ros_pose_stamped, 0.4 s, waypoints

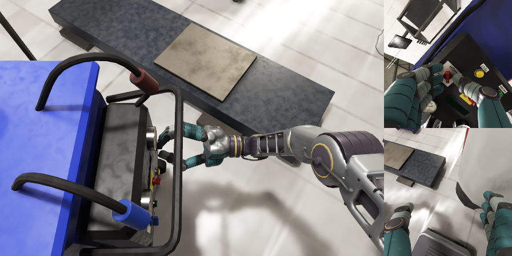R 580 66 776, 53 25 -81, 38 -92 -4, 202, tips 0 -119 232, 37 116 235, 0 116 235, -37 116 235. L 266 946 689, -58 81 0, -58 -41 -71, 26, tips 0 29 232, 37 -25 234, 0 -26 234, -37 -26 235. Camera 7 652 1598, 37 25 -89, 57 -82 0
right_pose: {position: {x: 0.5797, y: 0.0664, z: 0.7757}, orientation: {x: -0.933, y: -0.181, z: -0.300, w: 0.078}}
right_gripper: {position: 0.2017}
right_thumb: {thumb_x: 0.0000, thumb_y: -0.1190, thumb_z: 0.2321}
right_index: {index_x: 0.0368, index_y: 0.1163, index_z: 0.2347}
right_middle: {middle_x: 0.0000, middle_y: 0.1163, middle_z: 0.2347}
right_ring: {ring_x: -0.0368, ring_y: 0.1163, ring_z: 0.2347}
left_pose: {position: {x: 0.2657, y: 0.9462, z: 0.6894}, orientation: {x: -0.703, y: 0.057, z: 0.458, w: 0.540}}
left_gripper: {position: 0.0263}
left_thumb: {thumb_x: 0.0000, thumb_y: 0.0287, thumb_z: 0.2316}
left_index: {index_x: 0.0368, index_y: -0.0255, index_z: 0.2342}
left_middle: {middle_x: 0.0000, middle_y: -0.0260, middle_z: 0.2343}
left_ring: {ring_x: -0.0368, ring_y: -0.0257, ring_z: 0.2346}

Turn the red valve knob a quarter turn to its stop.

right_pose: {position: {x: 0.5797, y: 0.0667, z: 0.7758}, orientation: {x: -0.933, y: -0.181, z: -0.301, w: 0.078}}
left_pose: {position: {x: 0.2650, y: 0.9468, z: 0.6894}, orientation: {x: -0.704, y: 0.058, z: 0.457, w: 0.540}}
left_gripper: {position: 0.0222}
left_thumb: {thumb_x: 0.0000, thumb_y: 0.0257, thumb_z: 0.2316}
left_index: {index_x: 0.0369, index_y: -0.0225, index_z: 0.2342}
left_middle: {middle_x: 0.0000, middle_y: -0.0229, middle_z: 0.2343}
left_ring: {ring_x: -0.0369, ring_y: -0.0217, ring_z: 0.2346}
